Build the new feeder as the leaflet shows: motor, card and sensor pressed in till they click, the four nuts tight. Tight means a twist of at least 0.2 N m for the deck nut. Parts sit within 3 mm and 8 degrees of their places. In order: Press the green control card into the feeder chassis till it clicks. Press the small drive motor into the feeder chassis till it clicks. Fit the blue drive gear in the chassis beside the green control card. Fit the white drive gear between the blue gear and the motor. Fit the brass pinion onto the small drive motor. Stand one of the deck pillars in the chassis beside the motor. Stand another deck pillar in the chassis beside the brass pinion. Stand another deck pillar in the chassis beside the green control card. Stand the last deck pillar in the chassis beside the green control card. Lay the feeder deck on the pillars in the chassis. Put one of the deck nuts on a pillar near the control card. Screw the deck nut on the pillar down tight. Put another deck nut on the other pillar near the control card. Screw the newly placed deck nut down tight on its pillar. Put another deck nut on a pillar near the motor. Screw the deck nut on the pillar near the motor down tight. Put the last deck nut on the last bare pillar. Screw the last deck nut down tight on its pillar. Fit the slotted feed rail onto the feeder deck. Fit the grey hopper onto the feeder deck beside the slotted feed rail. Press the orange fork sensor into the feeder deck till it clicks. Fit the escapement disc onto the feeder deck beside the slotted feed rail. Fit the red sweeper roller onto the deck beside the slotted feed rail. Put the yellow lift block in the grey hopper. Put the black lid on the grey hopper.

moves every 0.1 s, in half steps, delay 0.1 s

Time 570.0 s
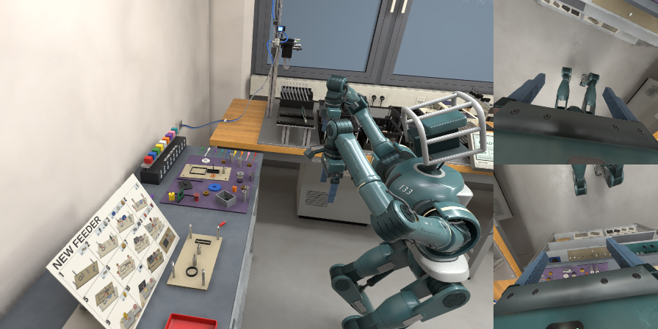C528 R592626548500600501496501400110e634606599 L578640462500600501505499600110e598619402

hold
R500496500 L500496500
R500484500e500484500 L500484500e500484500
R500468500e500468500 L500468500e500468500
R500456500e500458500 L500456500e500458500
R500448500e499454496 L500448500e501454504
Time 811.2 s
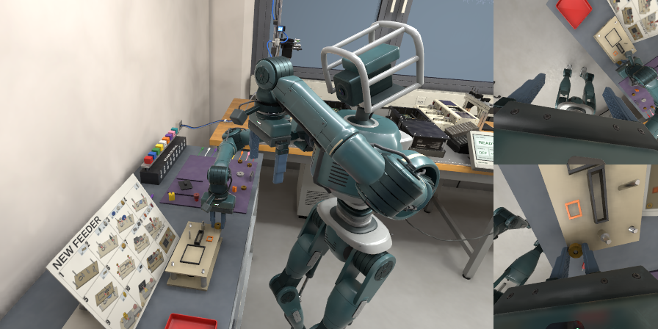C528 R485687470502600501403501525024e496633544 L520588406500600501461499592110e565568361

R500500500500580500500
R500500500500580502500
R500500500500580502500
R500500500500580500500
R500500500500580500500
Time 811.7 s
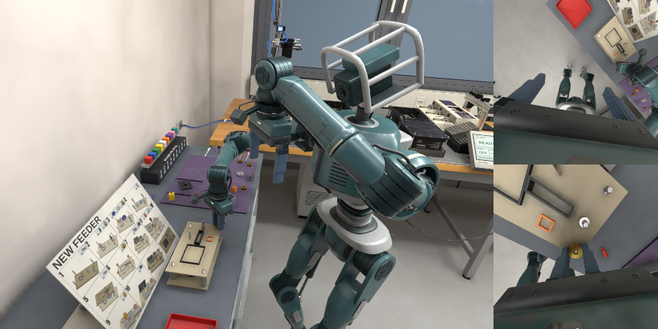C528 R485687470501600500446501584024e498637544 L520588406500600501461499592110e565568361

R500500500500580500500
R500500500500580502500
R500500500500580502500
R500500500500580500500
R500500500500580500500
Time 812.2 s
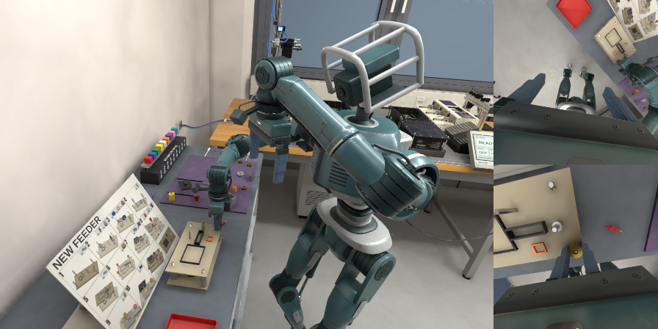C528 R484687470500600499518501598024e500641543 L520588406500600501461499592110e565568361

R500500500500580500500
R500500500500580500500
R500500500500580500500
R500500500500578500500
R500500500500580500500
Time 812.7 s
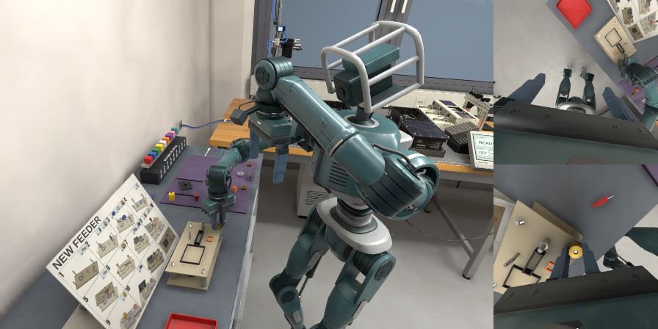C528 R485687471500600499580501560024e502645542 L520588406500600501461499592110e565568361

R500500500500580500500
R500500500500562500500
R500500500500530500500
hold
hold
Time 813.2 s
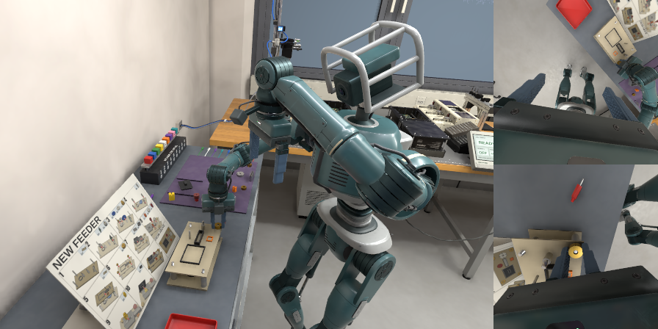C528 R485687471499600499599501513024e505649541 L520588406500600501461499592110e565568361

R500500500500500500515
R500500500500500500514
hold
hold
hold
